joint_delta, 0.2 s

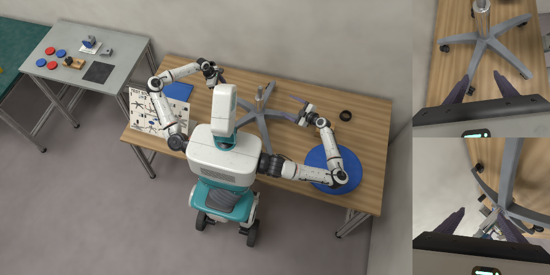R joints 24 71 -27 106 124 -39 83, 528 -224 262, 52 78 -35, -76 24 -61, 98. L joints 121 41 -124 90 -48 59 128, 528 149 269, 9 -42 -90, -99 -11 -5, 74. Torso joints 331. Base. Camera -594 -252 1806, 44 23 -87, 31 -94 -9

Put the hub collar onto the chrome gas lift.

R485538512516468528473500
